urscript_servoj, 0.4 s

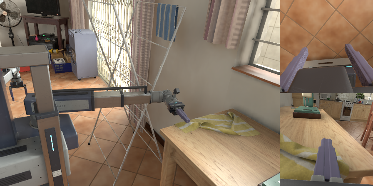R joints 105 136 136 93 85 90, -362 -778 800, -98 17 -6, 17 98 0, 0. L joints -19 120 120 0 -90 19, 654 -42 577, 0 0 -100, 0 -100 0, 80. Torso joints 325. Camera -990 -148 1343, 78 -45 -43, -47 -88 5
servoj([1.8384, 0.136, 0.136, 1.6287, 1.4768, 1.5654]) # right
rq_move(255) # right
servoj([-0.3358, 0.120, 0.120, 0.0008, -1.5705, 0.3353]) # left
rq_move(0) # left
set_torso([0.325])

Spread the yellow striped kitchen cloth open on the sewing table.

servoj([1.8492, 0.131, 0.130, 1.6739, 1.4754, 1.5573]) # right
